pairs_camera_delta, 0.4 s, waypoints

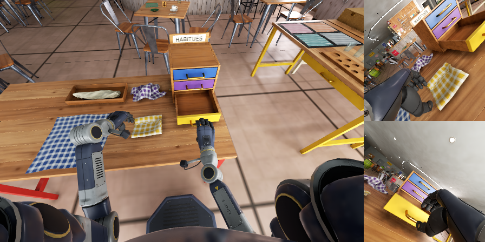R 81 32 664, -5 -29 96, -3 -96 -29, 36, tips 15 21 125, 22 72 125, 4 72 125, -13 73 122, -27 75 109. L -259 24 659, 4 40 92, -15 91 -39, 39, tips 15 -20 124, 21 -74 125, 4 -74 125, -13 -75 122, -27 -77 110. Base. Head -6 54. Camera 663, 0 -58 -81

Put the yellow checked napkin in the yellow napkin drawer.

R: position x=+0 y=-5 z=-9 rotation rx=-5.3 ry=+1.0 rz=+1.4 grip=+1 thumb thumb_x=+0 thumb_y=+0 thumb_z=+0 index index_x=+0 index_y=+0 index_z=+1 middle middle_x=+0 middle_y=+0 middle_z=+0 ring ring_x=+0 ring_y=+0 ring_z=+0 little little_x=+0 little_y=+0 little_z=+0 | L: position x=+0 y=+0 z=+0 thumb thumb_x=+0 thumb_y=-1 thumb_z=+0 index index_x=+0 index_y=+1 index_z=+0 middle middle_x=+0 middle_y=+1 middle_z=+0 ring ring_x=+0 ring_y=+1 ring_z=+0 little little_x=+0 little_y=+0 little_z=+0 | base forward=+0 left=+0 turn_left=+0.0
